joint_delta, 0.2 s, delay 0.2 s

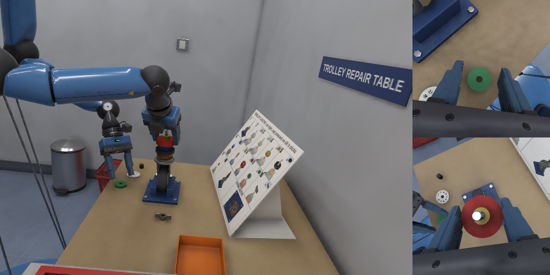R joints -11 5 92 29 -76 124, 513 -29 205, 24 52 -82, 91 -42 -1, 57. L joints -13 -10 77 36 -50 109, 383 41 46, 24 -52 -82, -91 -42 0, 52. Torso joints 845. Base. Camera 421 -837 499, 24 91 -33, 97 -22 12

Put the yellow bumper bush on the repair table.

R499499510498495503490 L555488669460339550482
